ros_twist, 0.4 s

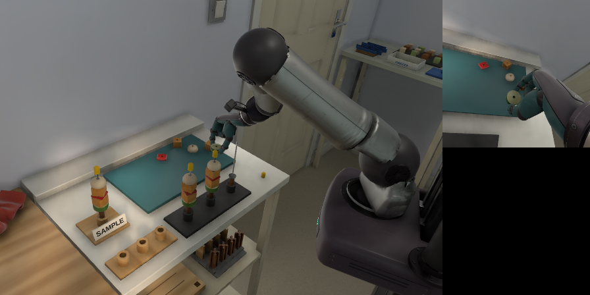R 510 -168 78, 18 25 -95, 82 -57 0, 20, tips 14 22 124, 15 70 125, 6 45 64, -10 42 57, -21 41 52. Camera 158 738 710, 29 -78 -55, -91 -40 9

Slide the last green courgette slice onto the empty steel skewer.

twist: {linear: {x: -0.125, y: 0.085, z: 0.170}, angular: {x: 0.00, y: -0.01, z: -0.15}}
gripper: {position: 0.005}
thumb: {thumb_x: 0.002, thumb_y: 0.009, thumb_z: -0.001}
index: {index_x: 0.001, index_y: -0.008, index_z: -0.001}
middle: {middle_x: 0.000, middle_y: 0.000, middle_z: 0.000}
ring: {ring_x: 0.000, ring_y: 0.000, ring_z: 0.000}
little: {little_x: -0.001, little_y: 0.002, little_z: 0.000}
